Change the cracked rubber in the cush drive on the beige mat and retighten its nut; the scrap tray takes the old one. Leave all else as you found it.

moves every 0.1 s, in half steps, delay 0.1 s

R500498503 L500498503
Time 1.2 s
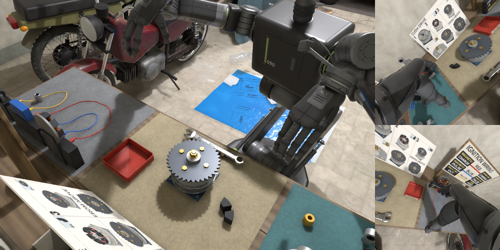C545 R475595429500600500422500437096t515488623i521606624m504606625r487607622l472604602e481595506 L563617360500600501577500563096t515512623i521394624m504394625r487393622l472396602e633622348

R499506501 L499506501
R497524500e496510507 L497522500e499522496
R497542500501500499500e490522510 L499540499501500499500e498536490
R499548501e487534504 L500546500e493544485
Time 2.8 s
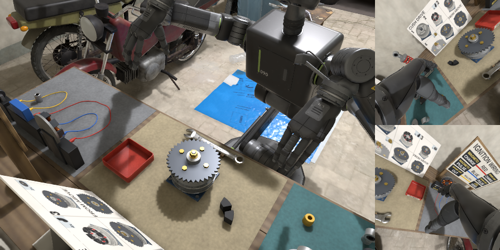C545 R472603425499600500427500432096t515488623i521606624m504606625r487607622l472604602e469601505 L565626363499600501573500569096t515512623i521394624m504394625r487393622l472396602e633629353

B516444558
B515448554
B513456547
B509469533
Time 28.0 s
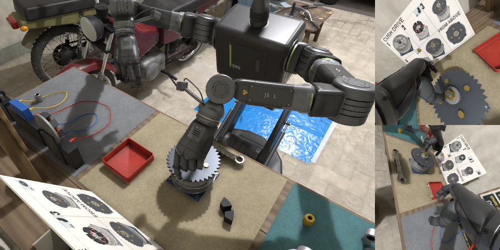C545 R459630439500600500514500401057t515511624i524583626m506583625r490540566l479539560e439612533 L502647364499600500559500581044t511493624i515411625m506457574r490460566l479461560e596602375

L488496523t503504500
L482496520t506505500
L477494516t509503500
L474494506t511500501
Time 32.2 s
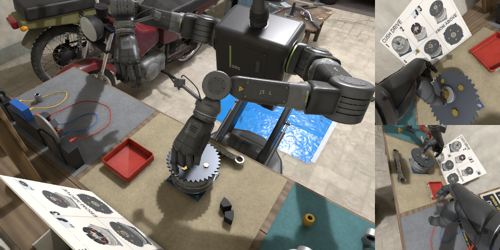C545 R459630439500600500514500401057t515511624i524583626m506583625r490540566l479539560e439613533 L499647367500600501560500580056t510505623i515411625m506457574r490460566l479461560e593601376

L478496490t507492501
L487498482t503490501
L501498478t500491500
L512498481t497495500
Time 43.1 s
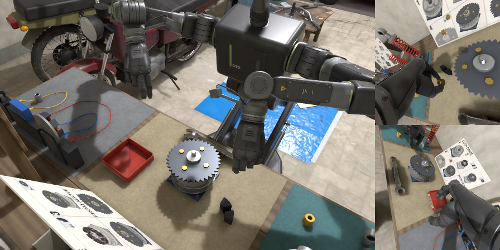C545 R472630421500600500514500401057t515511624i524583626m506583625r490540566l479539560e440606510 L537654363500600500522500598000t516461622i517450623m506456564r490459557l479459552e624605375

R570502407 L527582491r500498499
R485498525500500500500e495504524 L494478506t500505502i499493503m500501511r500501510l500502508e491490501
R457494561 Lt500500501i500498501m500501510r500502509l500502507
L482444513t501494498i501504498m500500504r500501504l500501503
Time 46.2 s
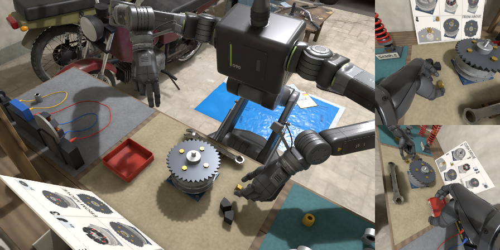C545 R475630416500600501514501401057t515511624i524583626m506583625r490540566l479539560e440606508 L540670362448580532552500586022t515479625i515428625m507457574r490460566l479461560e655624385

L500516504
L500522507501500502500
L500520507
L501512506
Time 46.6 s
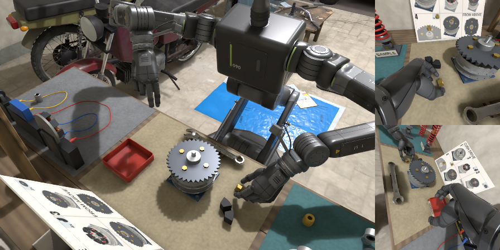C545 R475630416500600501514501401057t515511624i524583626m506583625r490540566l479539560e440606508 L540674363448579532552499586022t515479625i515428625m507457574r490460566l479461560e654626385

hold
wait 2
L497498502t499494500i500506500
L494498501497500499500t500489500i501511500
Lt500488500i501512500
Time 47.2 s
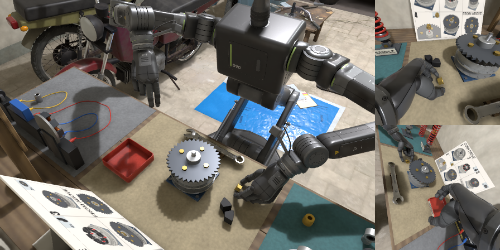C545 R475630416500600501514501401057t515511624i524583626m506583625r490540566l479539560e440606508 L540674363448579532552499586018t515476625i515430626m507456574r490460566l479461560e654626384

Lt500495499i501504499r500500499
Lt500490497i501508497m500500498r500500497l500499498
Lt500485495i502513496m500500497l501500497
Lt500490497i501508498m500500497r500500497l501499497
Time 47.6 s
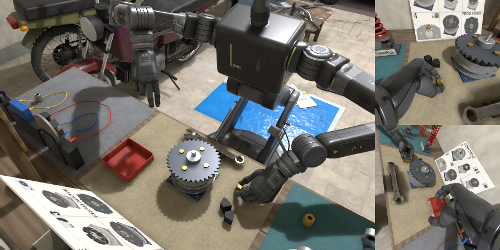C545 R475630416500600501514501401057t515511624i524583626m506583625r490540566l479539560e440606508 L539675363448580531552500586007t516469624i516438625m507456573r490460564l479461559e654626384

L499494503t499495499i500504499m500500497r500500497l501500497
L498486501499500498500m500500497r500500497
L498476501498502497500m500500497r500500497l500500498
L498476501491508489500t501495499m500500497l500500498e489482493
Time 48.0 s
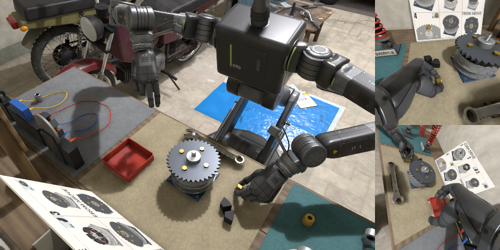C545 R475630416500600501514501401057t515511624i524583626m506583625r490540566l479539560e440606508 L539673363449580531552500586008t515469624i515438625m507456569r490460561l479460555e654625384

L499482503486512480500
L499486503479514473500m500500498r500499499l500499499
L498488504478516471500
L498488504477518469500
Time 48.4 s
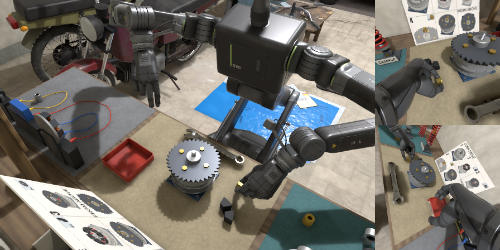C545 R475630416500600501514501401057t515511624i524583626m506583625r490540566l479539560e440606508 L539671362462589526558501581008t516469624i515438625m507456566r490459559l479460553e650622382

L498488504477518469500r499499499
L499490505475516470500
L499492505475516473500
L500494504475516473500e467476487
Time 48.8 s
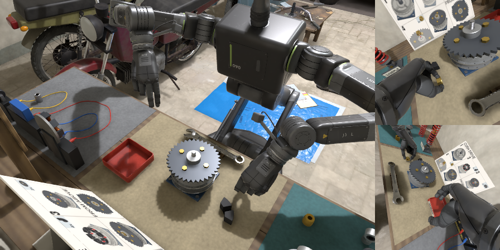C545 R475630416500600501514501401057t515511624i524583626m506583625r490540566l479539560e440606508 L540670362483597514567501574008t516469624i515438625m507456566r490459558l479459553e643618379

L500494504473518474500
L499494505473518474500
L497494507471516475500
L497496507472516477500
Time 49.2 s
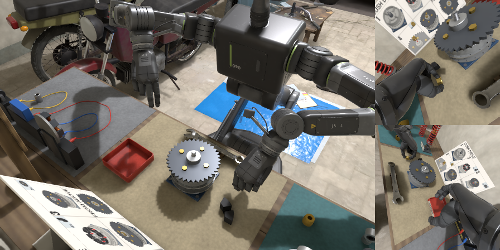C545 R475630416500600501514501401057t515511624i524583626m506583625r490540566l479539560e440606508 L541669362501600498576501565008t516469624i515438625m507456566r490459558l479459553e637614377

L499498505471516478500
L501500506471518478500
L501500506469518479500e471484494
L501500506469518479500
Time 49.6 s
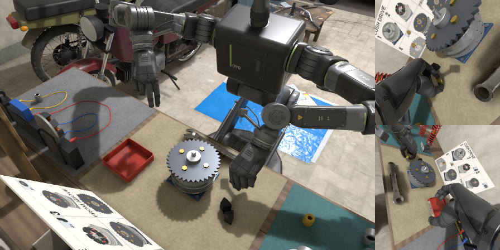C545 R475630416500600501514501401057t515511624i524583626m506583625r490540566l479539560e440606508 L541670362514596477583501556008t516469624i515438625m507456566r490459558l479459553e632612375

L503500505470516481500
L503502505468516482500
L503504505466516483500
L504506507466518483500
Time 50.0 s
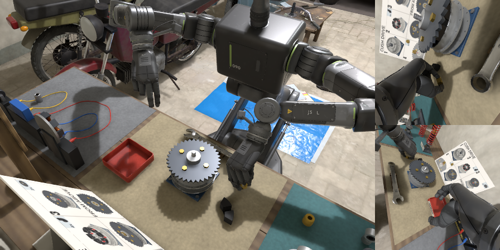C545 R475630416500600501514501401057t515511624i524583626m506583625r490540566l479539560e440606508 L542670362522587456589501546008t516469624i515438625m507456566r490459558l479459553e627610374

L504506507467516485500
L504506507468516486500e476498495
L502506508471514487500e476498495
L503504505478512490500e480500498
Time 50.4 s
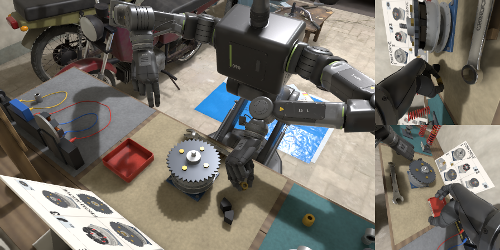C545 R475630416500600501514501401057t515511624i524583626m506583625r490540566l479539560e440606507 L543671362524572435593501536008t516469624i515438625m507456566r490459558l479459553e623610373

L502500503484508493500
hold
hold
L501498502498500501500
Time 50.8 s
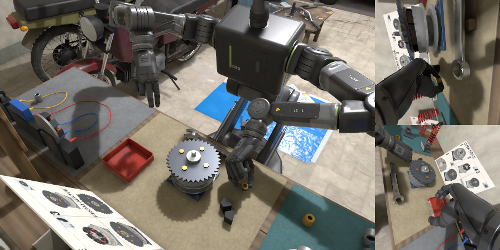C545 R475630416500600501514500401057t515511624i524583626m506583625r490540566l479539560e440606507 L543671362524565428595500531008t516469624i515438625m507456566r490459558l479459553e621610373

L501498502
hold
hold
hold
hold
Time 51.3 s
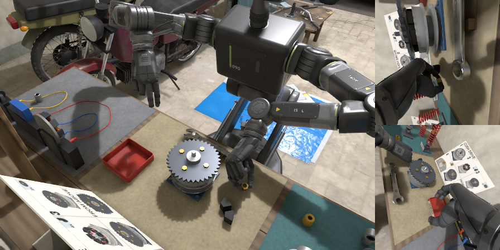C545 R475630416500600501514501401057t515511624i524583626m506583625r490540566l479539560e440606507 L543671362524565428595500531008t516469624i515438625m507456566r490459558l479459553e621611373

L503498501
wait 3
L500500500
L500504500
L499508503
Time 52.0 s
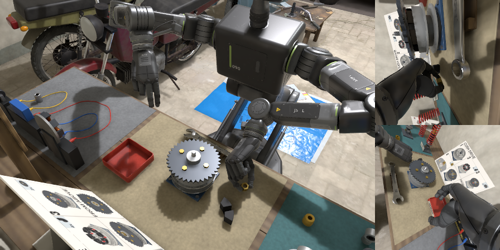C545 R475630416500600501514500401057t515511624i524583626m506583625r490540566l479539560e440606507 L543672362524565428595500531008t516469624i515438625m507456566r490459558l479459553e621611373

L500510504
L502510503
L503508501
L502508499
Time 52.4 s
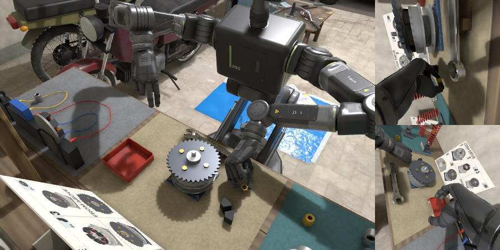C545 R475630416500600501514500401057t515511624i524583626m506583625r490540566l479539560e440606507 L543674362524565428595500531008t516469624i515438625m507456566r490459558l479459553e621612373

L503508501
L501506502
L502502503
hold
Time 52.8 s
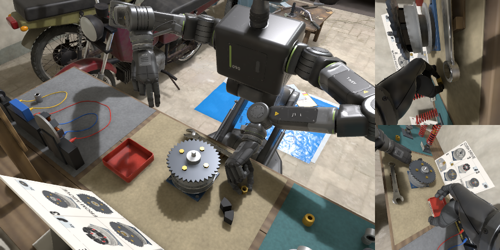C545 R475630416500600501514501401057t515511624i524583626m506583625r490540566l479539560e440606507 L543676362524565428595500531008t516469624i515438625m507456566r490459558l479459553e621613373

hold
Lt501493498
Lt501495499i501503500
Lt500498500i500501500
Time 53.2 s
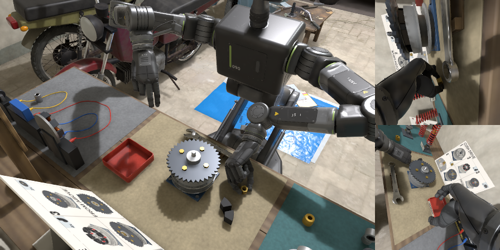C545 R475630416500600501514500401057t515511624i524583626m506583625r490540566l479539560e440606507 L543676362524565428595500531007t516469624i515438625m507456566r490459558l479459553e621613373

Lt500501500i500500499
Lt500502500i500499499
L500498500t500503500i500498500
Lt500503500i500497500
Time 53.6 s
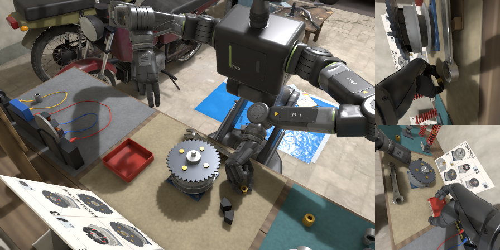C545 R475630416500600501514500401057t515511624i524583626m506583625r490540566l479539560e440606507 L543676362524565428595500531010t516471624i516436624m507456566r490459558l479459553e621613373

Lt500506500i500494501m500500502r500500502l500500501
Lt500506500m500500505r500501504
Lm500500506r500501504l500501502
Lt499502500i499498500m499500505r500501505
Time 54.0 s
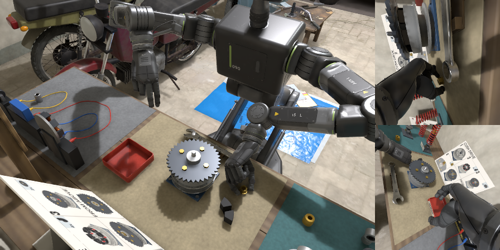C545 R475630416500600501514500401057t515511624i524583626m506583625r490540566l479539560e440606507 L543676362524565428595500531019t516477624i516430626m507456569r490459561l478459554e621613373

Lm499500504l501502503
Ll501501503
Lr500500502
Ll500500502
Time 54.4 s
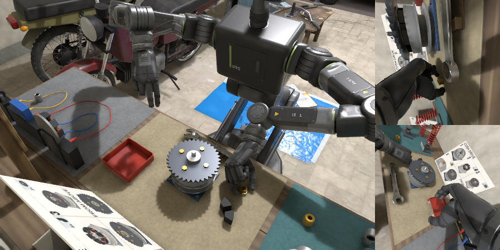C545 R475630416500600501514500401057t515511624i524583626m506583625r490540566l479539560e440606507 L543676362524565428595500531021t515478625i515428625m506457574r490460566l479461558e621613373

L501496502
L501482502
R503498498 L503466501
R517500481 L504452500507496503500
R531500458 L503450498512490509500e520472509
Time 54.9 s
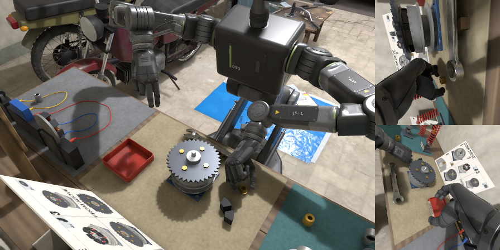C545 R475630416500600500514500401057t515511624i524583626m506583625r490540566l479539560e440606506 L543672362524565428595500531021t515478625i515428625m506457574r490460566l478461559e623611373

R547502435 L507450496520484514500
R561500422 L511454496525480518500
R566506416 L511458496527478519500
R569500412498500501500e542484407 L509454495526478520500
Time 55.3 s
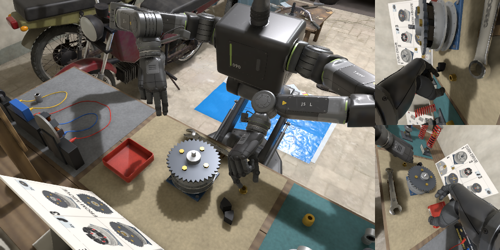C545 R485630403500600501515501401057t515511624i524583626m506583625r490540566l479539560e445603490 L545664362524577440591504542021t515478625i515428625m506457574r490460566l478461559e628607375

R568500411e551482406 L507452496526478520500
R568498411e557486408 L508454498527478521500
R564500413e562492412 L507454496528478520500e525488511
R558508418e559502420 L508458498528478520500
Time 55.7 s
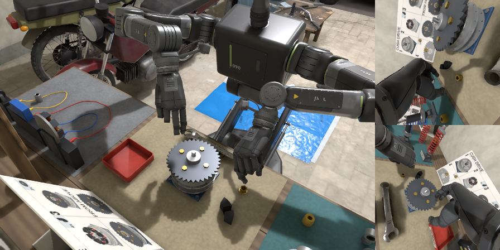C545 R498631385500600501515501401057t515511624i524583626m506583625r490540566l479539560e456600473 L546655361520589459583507556021t515478625i515428625m506457574r490460566l478461559e633606377

R545530436e546512440 L505452497526478520500
R531558458e526528459 L508458498527478519500
R514562480e507530480 L508454498526478520500
R506556494e498528492 L511458498528478520500
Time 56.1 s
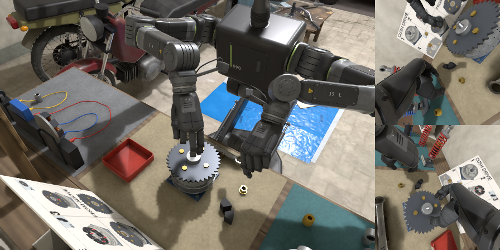C545 R506638373500600501515501401057t515511624i524583626m506583625r490540566l479539560e463603464 L546647361513597479573506568021t515478625i515428625m506457574r490460566l478461559e637604379

R500546500 L510464497525480518500
R498532501 L508462493522482517500
R499532503 L506472499519486512500
R498528504 L504478500514490508500
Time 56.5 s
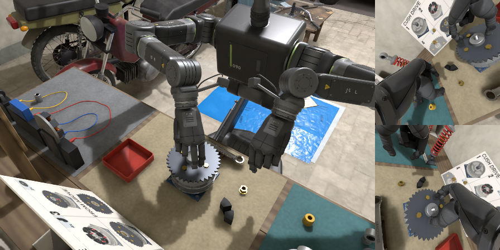C545 R506647372500600500515500401057t515511624i524583626m506583625r490540566l479539560e461608463 L548641361502600496562502578021t515478625i515428625m506457574r490460566l478461559e641605380

R498516504 L501488502508494505500
hold
R499500503 L499496503
hold
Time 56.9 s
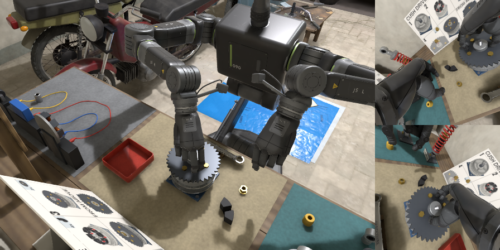C545 R506650372500600500515500401058t515511624i524583626m506583625r490540566l479539560e461609464 L548639361499600501560500580021t515478625i515428625m506457574r490460566l478461559e641605380

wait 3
L498498504
hold
hold
Rm501501501
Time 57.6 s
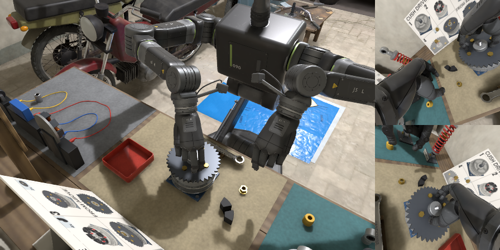C545 R506650372500600500514500401057t515511624i524583626m507583625r490540566l479539560e461609463 L548639361499600501560500580021t515478625i515428625m506457574r490460566l478461559e641604380

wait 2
Rt500505500i500495500m500495500
hold
Rt500505500i500495500
Rt500504500i500495500m500495500
Rt500499500i500495500m500495500
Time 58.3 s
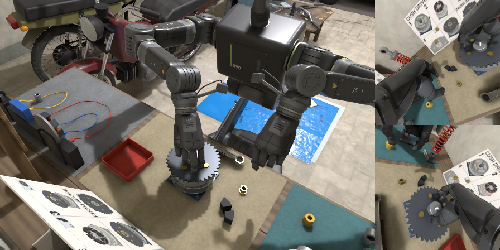C545 R506650372500600500515500401049t515514624i524579626m507579625r490540566l479539560e461609463 L548639361499600501560500580021t515478625i515428625m506457574r490460566l478461559e641604380

Ri500494500m500495500
Ri500494500m500495500
Ri500494500m500495500
Ri500494500m500495500
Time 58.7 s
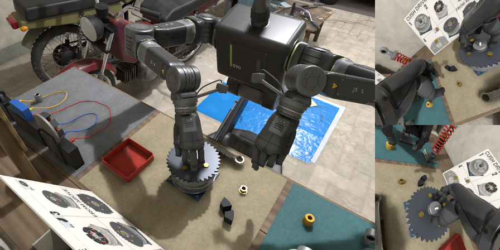C545 R506650372500600500514500401044t515513624i524573626m507572625r490540566l479539560e461609463 L548639361499600501560500580021t515478625i515428625m506457574r490460566l478461559e641604380

Ri500494500m500495500
Ri500493500m500495500
Ri499493500m500495500
Ri499492499m500500499
